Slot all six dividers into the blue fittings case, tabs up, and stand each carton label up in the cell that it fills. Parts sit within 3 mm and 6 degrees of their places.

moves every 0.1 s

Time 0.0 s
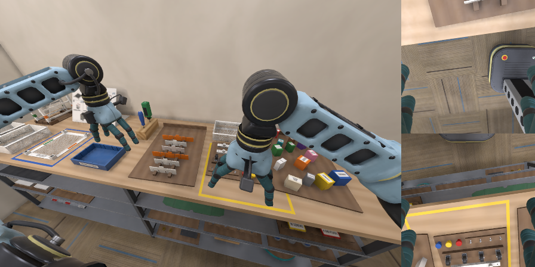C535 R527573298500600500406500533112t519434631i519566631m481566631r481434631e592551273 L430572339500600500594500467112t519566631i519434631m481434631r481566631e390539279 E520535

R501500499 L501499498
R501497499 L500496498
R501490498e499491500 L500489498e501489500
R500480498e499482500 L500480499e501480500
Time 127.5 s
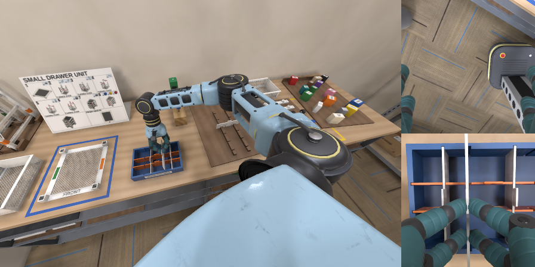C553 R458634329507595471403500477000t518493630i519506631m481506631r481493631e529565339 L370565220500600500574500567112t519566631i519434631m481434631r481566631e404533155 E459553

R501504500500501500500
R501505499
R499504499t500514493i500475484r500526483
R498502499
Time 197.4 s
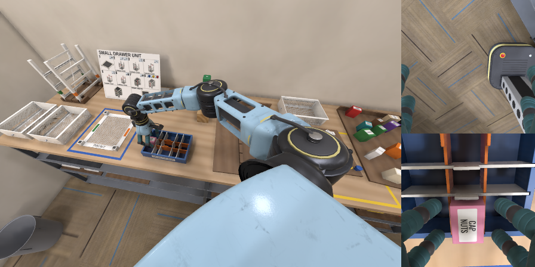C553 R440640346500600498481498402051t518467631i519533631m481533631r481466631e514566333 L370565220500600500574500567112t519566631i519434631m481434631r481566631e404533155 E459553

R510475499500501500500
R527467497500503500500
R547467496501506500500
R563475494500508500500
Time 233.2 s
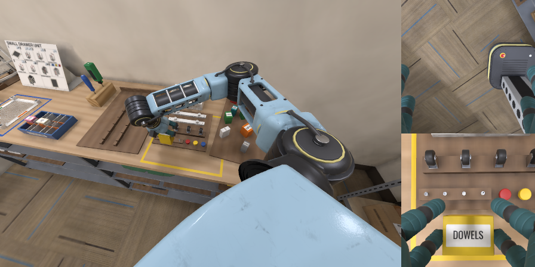C553 R465616341508590542598500482044t518470631i519530631m481532631r481468631e534557341 L370565220500600500574500567112t519566631i519434631m481434631r481566631e405532155 E459553

B508506500
Rm500471491r500529491 B508506500
B508506500
B508506500
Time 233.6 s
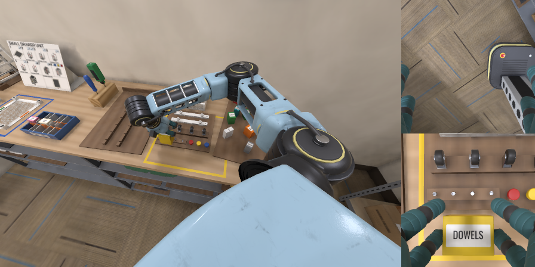C553 R465616341508590542598500482044t518470631i519530631m481532631r481468631e534557341 L370565220500600500574500567112t519566631i519434631m481434631r481566631e405532155 E459553

B508506500
Rr500530491 B507505500
Rm500470491 B505504500
B504503500
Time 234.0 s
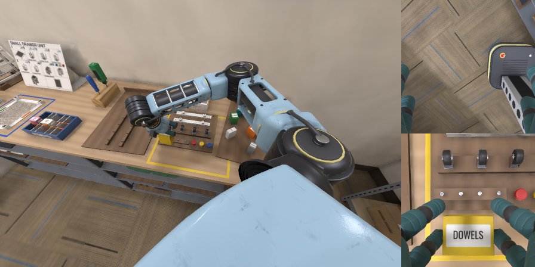C553 R465616341508590542598500482044t518470631i519530631m481532631r481468631e534557341 L371565220501600500574500567112t519566631i519434631m481434631r481566631e405532155 E459553

Rr500530490 B503503500
Rm500470490 B502502500
Rm500469490r500531490
B501500500
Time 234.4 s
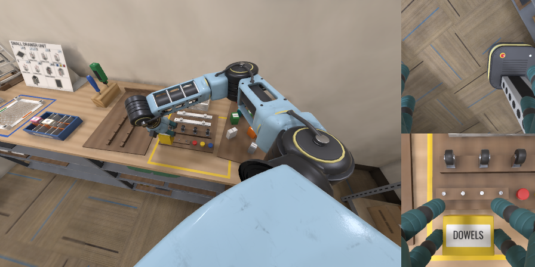C553 R465616341508590542598500482044t518470631i519530631m481532631r481468631e534557341 L370565220500600500574500567112t519566631i519434631m481434631r481566631e405532155 E459553

B502501500
B504503500
Rm500468490 B505504500
Rr500532490 B505504500
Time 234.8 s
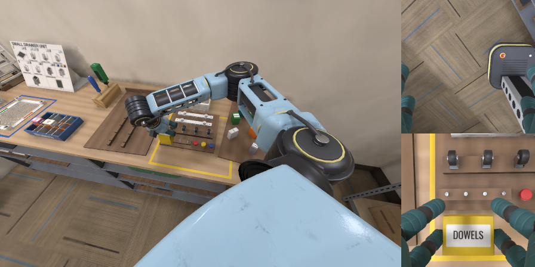C553 R465616341508590542598500482044t518470631i519530631m481532631r481468631e534557341 L370565220500600500574500567112t519566631i519434631m481434631r481566631e405532155 E459553

Rm500468489r500532489 B506505500
B507506500
Rm500467489 B508506500
Rr500533489 B508506500
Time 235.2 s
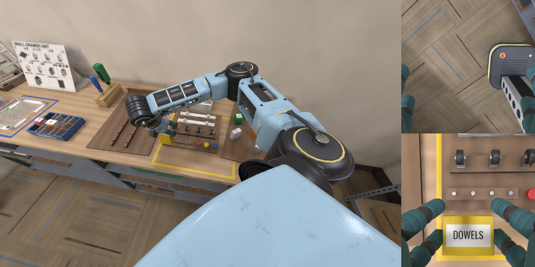C553 R465616341508590542598500482044t518470631i519530631m481532631r481468631e534557341 L370565220500600500574500567112t519566631i519434631m481434631r481566631e405532155 E459553

B508506500
B508506500
B508506500
Rm500466488r500533488 B507505500
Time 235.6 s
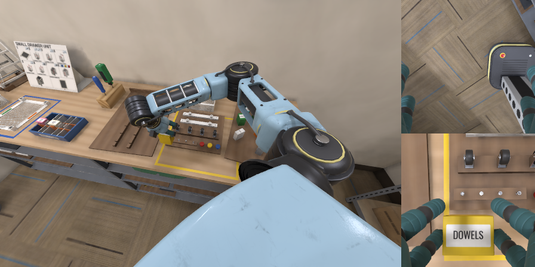C553 R465616341508590542598500482044t518470631i519530631m481532631r481468631e534557341 L370565220500600500574500567112t519566631i519434631m481434631r481566631e405532155 E459553

Rr500534488 B506505500
B506504500
B505503500
B503502500
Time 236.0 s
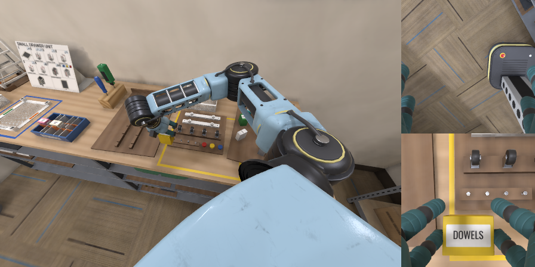C553 R465616341508590542598500482044t518470631i519530631m481532631r481468631e534557341 L370565220500600500574500567112t519566631i519434631m481434631r481566631e405532155 E459553

Rm500465488 B501502500
hold
Rr500535488 B501501500
Rm500465487r500535487 B502501500
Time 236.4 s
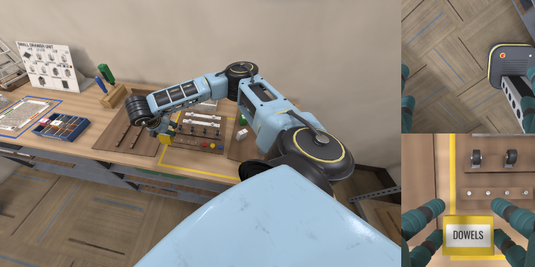C553 R465615341508590542598500482044t518470631i519530631m481532631r481468631e533557341 L370565220500600500574500567112t519566631i519434631m481434631r481566631e404532155 E459553

B504502500
Rm500464487 B505504500
B506505500
Rr500536487 B506505500
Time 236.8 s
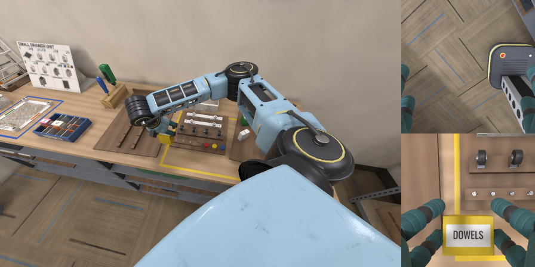C553 R465616341508590542598500482044t518470631i519530631m481532631r481468631e533557341 L370565220500600500574500567112t519566631i519434631m481434631r481566631e404532155 E459553

B507505500
B508506500
Rm500463486r500536486 B508506500
B508506500
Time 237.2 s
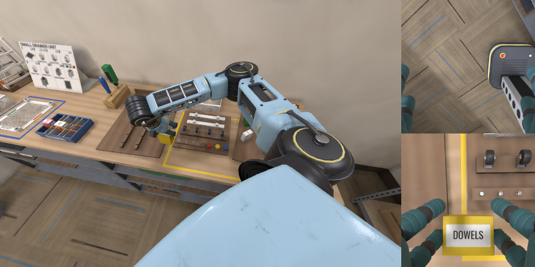C553 R465616341508590542598500482044t518470631i519530631m481532631r481468631e534557341 L370565220500600500574500567112t519566631i519434631m481434631r481566631e405532155 E459553

Rr500537486 B508506500
B508506500
B507506500
Rm500462486 B506505500
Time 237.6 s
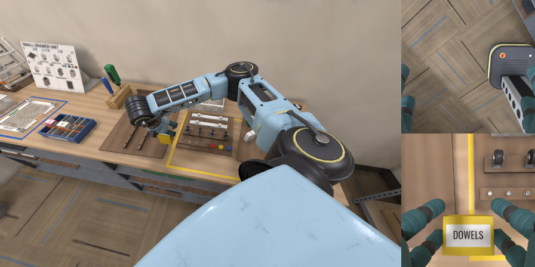C553 R465616341508590542598500482044t518470631i519530631m481532631r481468631e534557341 L370565220500600500574500567112t519566631i519434631m481434631r481566631e405532155 E459553

B505504500
B504503500
Rm500462485 B503502500
Rr500538485 B502501500
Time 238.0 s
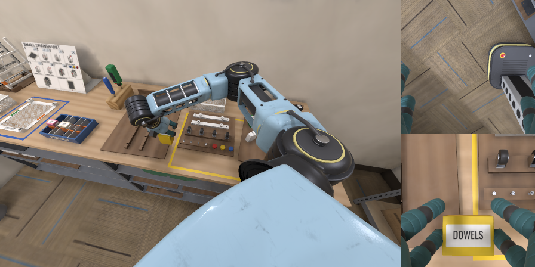C553 R465616341508590542598500482044t518470631i519530631m481532631r481468631e534557341 L371565220500600500574500567112t519566631i519434631m481434631r481566631e405532155 E459553

hold
B501501500
Rm500461485 B502502500
B504503500
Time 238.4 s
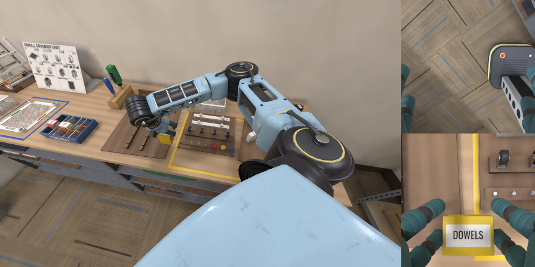C553 R465616341508590542598500482044t518470631i519530631m481532631r481468631e533557341 L370565220500600500574500567112t519566631i519434631m481434631r481566631e404532155 E459553

B505504500
Rr500539485 B506504500
B507505500
B507506500
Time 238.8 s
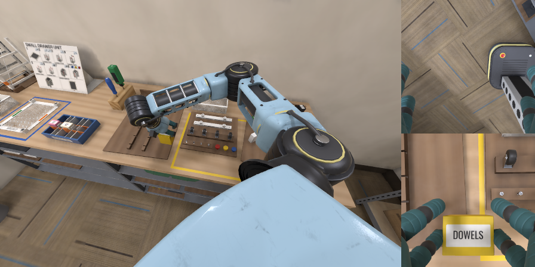C553 R465616341508590542598500482044t518470631i519530631m481532631r481468631e534557341 L370565220500600500574500567112t519566631i519434631m481434631r481566631e405532155 E459553

B507506500
B508506500
B508506500
B508506500
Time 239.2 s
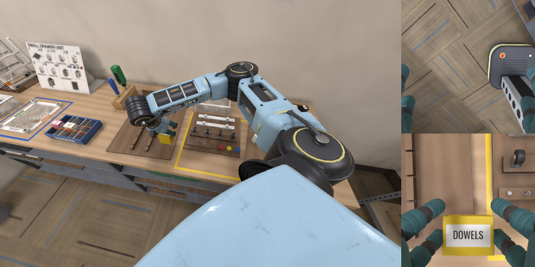C553 R465616341508590542598500482044t518470631i519530631m481532631r481468631e533557341 L370565220500600500574500567112t519566631i519434631m481434631r481566631e404532155 E459553

B508506500
B507506500
B506505500
B505504500
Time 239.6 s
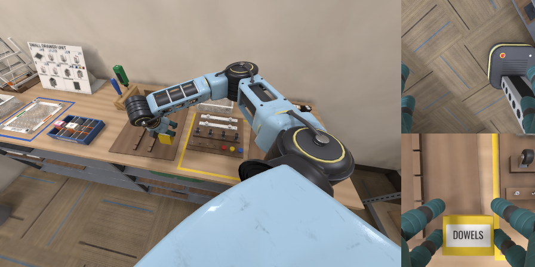C553 R465616341508590542598500482044t518470631i519530631m481532631r481468631e534557341 L370565220500600500574500567112t519566631i519434631m481434631r481566631e405532155 E459553

B504503500
B503502500
hold
B501500500
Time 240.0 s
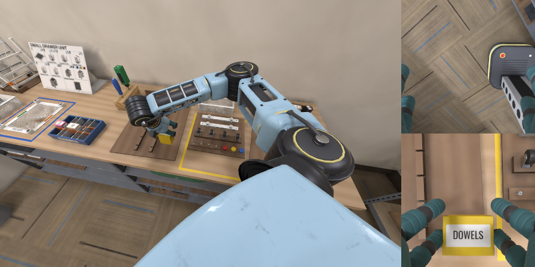C553 R465616341508590542598500482044t518470631i519530631m481532631r481468631e534557341 L371565220500600500574500567112t519566631i519434631m481434631r481566631e405532155 E459553

B501501500
B502502500
B504503500
B505504500
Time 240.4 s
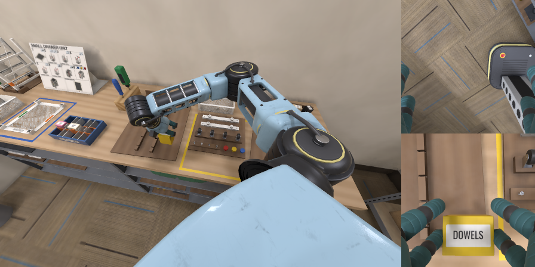C553 R465616341508590542598500482044t518470631i519530631m481532631r481468631e533557341 L370565220500600500574500567112t519566631i519434631m481434631r481566631e404532155 E459553

B506505500
B507505500
B507505500
B508506500
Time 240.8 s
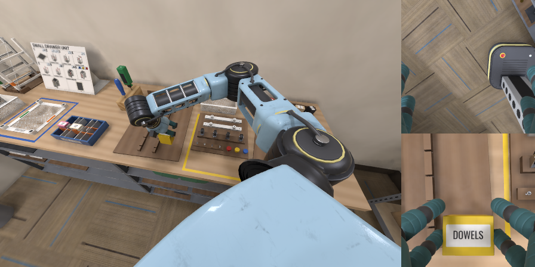C553 R465616341508590542598500482044t518470631i519530631m481532631r481468631e534557341 L370565220500600500574500567112t519566631i519434631m481434631r481566631e405532155 E459553

B508506500
B508506500
B508506500
B508506500
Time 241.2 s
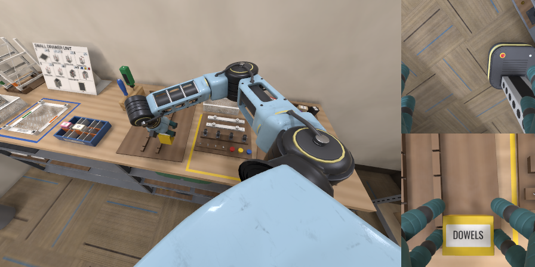C553 R465616341508590542598500482044t518470631i519530631m481532631r481468631e534557341 L370565220500600500574500567112t519566631i519434631m481434631r481566631e405532155 E459553

B507505500
B506505500
B505504500
B504503500
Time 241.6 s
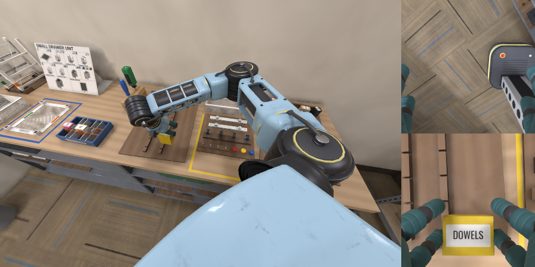C553 R465616341508590542598500482044t518470631i519530631m481532631r481468631e534557341 L370565220500600500574500567112t519566631i519434631m481434631r481566631e405532155 E459553

B503502501
hold
hold
B501501499
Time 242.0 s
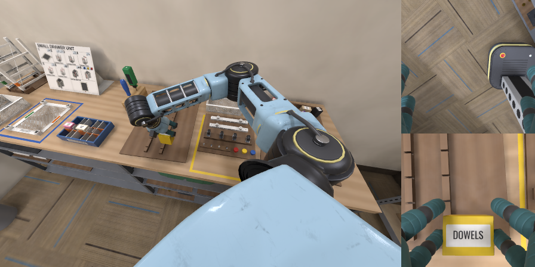C553 R465616341508590542598500482044t518470631i519530631m481532631r481468631e534557341 L371565220500600500574500567112t519566631i519434631m481434631r481566631e405532155 E459553

B502502499
B504503500
B505504501
B506505500
